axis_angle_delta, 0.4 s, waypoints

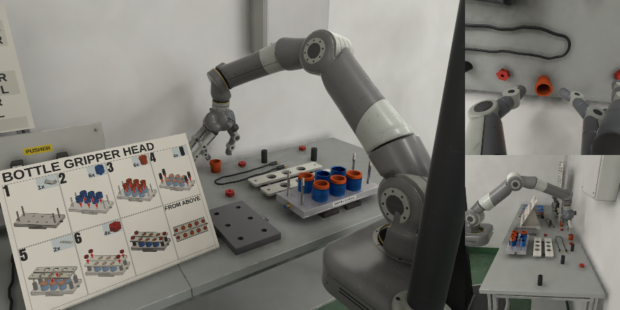R 777 52 84, 18 0 -98, 0 100 0, 63, tips 0 -44 176, 30 124 157, 0 42 178, -30 125 157. Base. Camera -268 625 524, 80 -48 -36, -53 -85 -4

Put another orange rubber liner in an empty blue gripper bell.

position: 2.3 0.3 -4.0; rotation: -0.23 -0.80 0.55 0.6; gripper: 6.3; thumb: 0.0 0.0 0.0; index: 0.0 0.0 0.0; middle: 0.0 0.0 0.0; ring: 0.0 0.0 0.0
base: 0.0 0.0 0.0
